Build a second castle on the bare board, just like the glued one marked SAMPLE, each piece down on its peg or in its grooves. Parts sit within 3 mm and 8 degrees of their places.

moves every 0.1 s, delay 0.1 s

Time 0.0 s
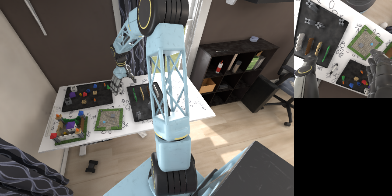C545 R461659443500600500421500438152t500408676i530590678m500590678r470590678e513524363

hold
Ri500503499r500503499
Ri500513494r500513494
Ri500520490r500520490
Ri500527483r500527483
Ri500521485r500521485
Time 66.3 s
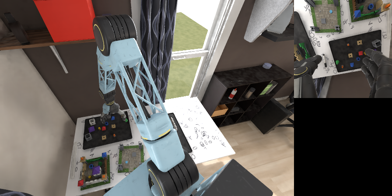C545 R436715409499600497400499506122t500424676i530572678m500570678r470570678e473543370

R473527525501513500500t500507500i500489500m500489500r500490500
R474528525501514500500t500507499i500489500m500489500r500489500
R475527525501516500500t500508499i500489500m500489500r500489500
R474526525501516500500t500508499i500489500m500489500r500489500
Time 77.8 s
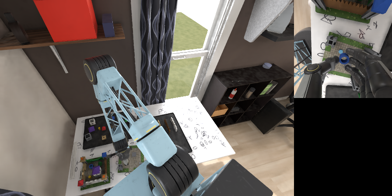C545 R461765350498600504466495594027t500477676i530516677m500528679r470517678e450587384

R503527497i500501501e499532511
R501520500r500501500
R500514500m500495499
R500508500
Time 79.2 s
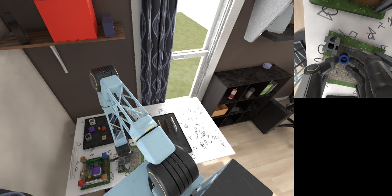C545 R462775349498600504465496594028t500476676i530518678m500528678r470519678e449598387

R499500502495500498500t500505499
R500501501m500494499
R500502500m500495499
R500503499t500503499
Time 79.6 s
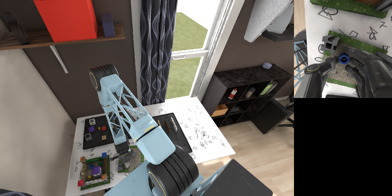C545 R462776349500600499465501594027t500477676i530517678m500528679r470518678e450598387

R500503500t500502499m500495499
R500503500t500501499i500501500r500501500
R500502500m500496499
hold
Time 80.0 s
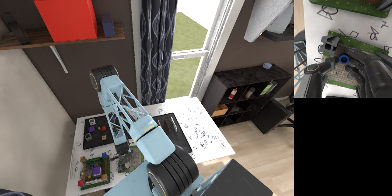C545 R462777349500600499465501594028t500476676i530517678m500528679r470518678e450599387

R500501500m500495499
R500502500t500505499i500499500m500494499r500499500
Ri500498499m500494498r500498499
R500501500m500494498
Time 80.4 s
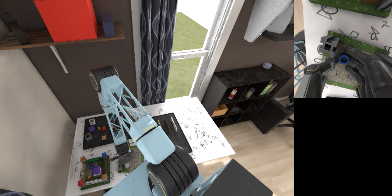C545 R462778349500600499465501594027t500477676i530517678m500528679r470518678e450600388

R500501500r500499500
Rt500503499m500495499
Ri500501500
Rr500501500
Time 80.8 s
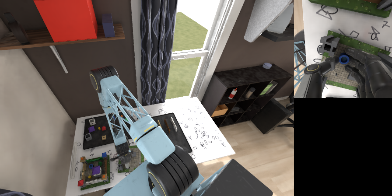C545 R462778349500600499465501594027t500477676i530516677m500528679r470517678e450600388

hold
Rt500502499
hold
Rt500501499m500498499
Rt500501500m500501500
Rt500500501
Rt500499500i500501500m500501500r500501500
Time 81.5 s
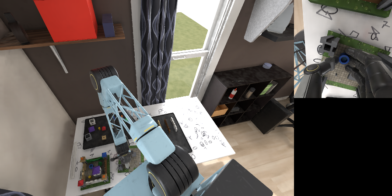C545 R462778349500600499465501594029t500476676i530517677m500529679r470518677e450600388

Rt500499500i500502500m500501500r500502500
Rt500498500i500503500m500502500r500502500
Rt500495500i500506500m500505500r500506500
Rt500492500i500511501m500507500r500511501
Rt500490500i500513501m500509500r500513501
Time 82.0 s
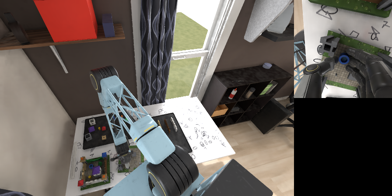C545 R462778349500600499465501594036t500473676i530522677m500532679r470522678e450600388

Rt500491499i500512500r500511500
Ri500507500m500503499
Ri500504500
Rm500498499
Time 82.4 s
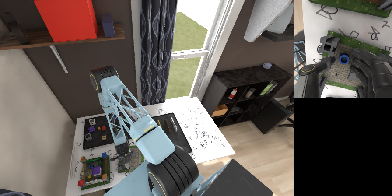C545 R462778349500600499465501594053t500463676i530535678m500539678r470535678e450600388

Rt500499500m500498500
R500497500m500497500
R500492500
R500485500
R500478500
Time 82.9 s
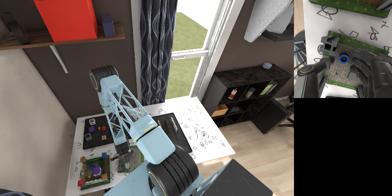C545 R462775349500600499465501594050t500463675i530535678m500536678r470535678e450596387

R500472500
R500469500
R500470499
R500476500
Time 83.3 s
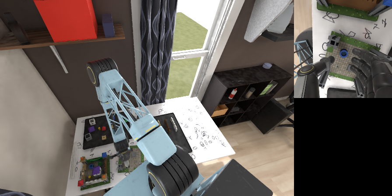C545 R461763349500600499466500594050t500463675i530535678m500536678r470535678e452582383

R500485500
R500494500
hold
hold
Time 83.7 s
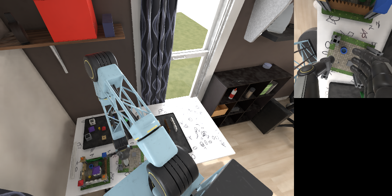C545 R461758349500600499465501594050t500463675i530535678m500536678r470535678e452578381

hold
Rr500501500
Rt500492503i500514503m500507502r500514503
Rt500474506i500541502m500525505r500541502
Rt500456503i500563494m500537503r500563494
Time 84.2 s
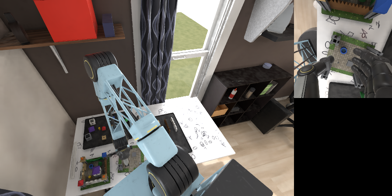C545 R461758349500600499465501594068t500454679i530552681m500545681r470552681e452578381

Rt500454498i500567480m500544498r500567480
Rt500470496i500541483m500531496r500541483
Rt500485496i500520488m500517496r500521487
Rt500492497i500512491r500512491
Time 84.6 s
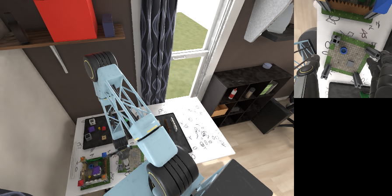C545 R461758349500600499465501594152t500412678i530615664m500589679r470616664e452578381

Rt500495498i500509493r500509493
R500499500t500499499i500506495m500499500
R500498504t500504499m500495500
R499498509t500506499m500494500
